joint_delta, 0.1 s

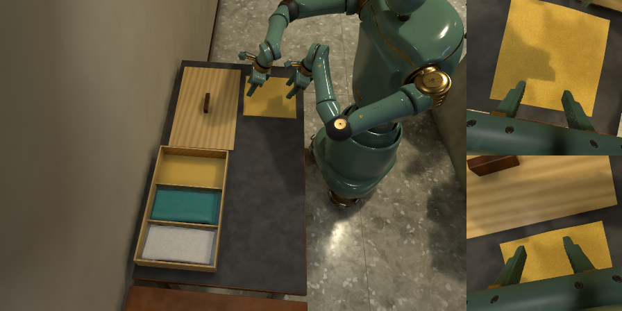R joints 92 20 -77 85 99 -116 119, 621 -96 866, 30 -10 -95, -31 -95 0, 60. L joints 85 8 -78 111 97 -125 119, 467 -46 866, 36 -12 -93, -31 -95 0, 60. Torso joints 210. Base. Camera 914 843 1958, -12 -50 -86, -97 23 0

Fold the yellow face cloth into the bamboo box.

R494503499503493505498500 L494498496499491503500500
